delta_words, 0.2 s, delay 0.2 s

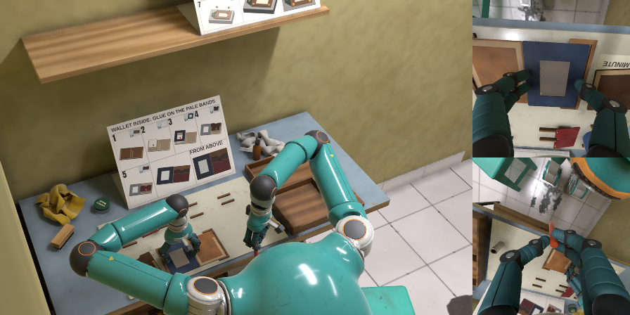R 118 1372 1099, 0 100 0, -59 0 -81, 2, tips 0 -10 145, 12 9 146, -12 11 147. L -120 1493 1138, 2 100 2, -89 3 -46, 71, tips 0 46 146, 12 -42 147, -12 -42 147. Base. Camera 1524, 3 68 73, 100 -4 0

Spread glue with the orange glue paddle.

R right 0 close 2t500502499i500499500m500496499 L left 2 down 1 tipaway 0 close 15t500496500i500501500m500501500 B500500500
